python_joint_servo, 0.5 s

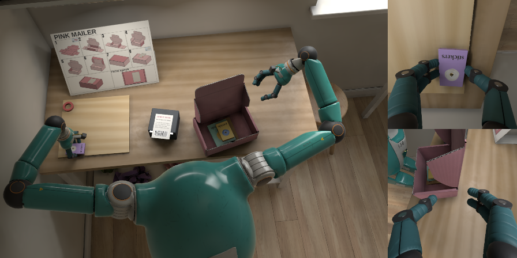R joints 24 88 26 91 131 -100 19, 415 -394 972, 0 70 -72, 100 1 0, 58, tips 0 -38 145, 12 37 147, -12 37 147. L joints 106 105 -88 112 100 -73 15, 446 420 826, 2 -1 -100, -97 25 -2, 46, tips 0 31 145, 12 -32 147, -12 -32 147. Torso joints 366. Base. Camera -302 57 2286, 43 -9 -90, -27 -96 -3
right.servo_j([0.418, 1.540, 0.447, 1.592, 2.289, -1.753, 0.325])
right.gripper.move(0.058)
right.move_thumb(0.000, -0.038, 0.145)
right.move_index(0.012, 0.037, 0.147)
right.move_middle(-0.012, 0.037, 0.147)
left.servo_j([1.846, 1.827, -1.531, 1.948, 1.737, -1.273, 0.266])
left.gripper.move(0.046)
left.move_thumb(0.000, 0.031, 0.145)
left.move_index(0.012, -0.032, 0.147)
left.move_middle(-0.012, -0.032, 0.147)
torso.move(0.366)
base.move(0.000, 0.000, 0.000)

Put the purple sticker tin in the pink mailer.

right.servo_j([0.419, 1.540, 0.446, 1.591, 2.289, -1.752, 0.324])
left.servo_j([1.947, 1.829, -1.396, 2.077, 1.807, -1.461, 0.253])
left.gripper.move(0.031)
left.move_thumb(0.000, 0.022, 0.143)
left.move_index(0.012, -0.024, 0.146)
left.move_middle(-0.012, -0.024, 0.146)
